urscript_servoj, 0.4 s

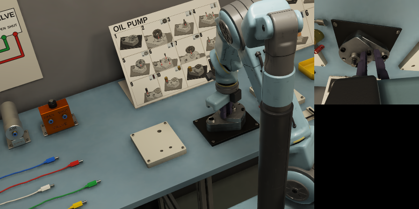R joints -33 19 -40 129 9 44 128, 423 -5 74, 0 0 -100, -32 95 0, 16. Torso joints 437. Camera -518 540 972, 75 -25 -61, -40 -91 -12
servoj([-0.5753, 0.3398, -0.6999, 2.2565, 0.1609, 0.7631, 2.2340])
rq_move(197)
set_torso([0.437])

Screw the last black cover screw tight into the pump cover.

servoj([-0.4583, 0.3205, -0.5548, 2.2452, 0.0822, 0.7473, 1.8027])
